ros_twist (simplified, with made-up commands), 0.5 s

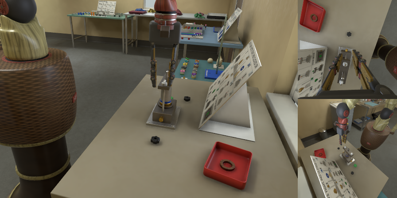R 565 -230 996, 0 0 -100, -100 5 0, 36. Base. Camera 495 -913 1263, 4 89 -44, 100 -3 3

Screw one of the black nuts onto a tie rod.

twist: {linear: {x: -0.024, y: -0.122, z: -0.187}, angular: {x: 0.00, y: 0.01, z: 1.22}}
gripper: {position: 0.042}
cmd_vel: {linear: {x: 0.000, y: 0.000}, angular: {z: 0.000}}
